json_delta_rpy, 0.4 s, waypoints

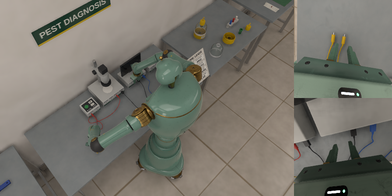R 514 -122 97, 11 0 -99, 0 -100 0, 34. L 294 510 62, -1 20 -98, 100 8 0, 29. Base. Camera -466 666 1854, 38 -36 -85, -68 -73 0

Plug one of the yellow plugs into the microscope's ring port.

{"right": {"position": {"x": 0.0, "y": -0.3, "z": 0.0}}, "left": {"position": {"x": 0.2, "y": 15.4, "z": -44.7}, "rotation": {"roll": 0.4, "pitch": 0.3, "yaw": 2.9}}, "base": {"forward": 0.1, "left": 0.0, "turn_left": 0.0}}
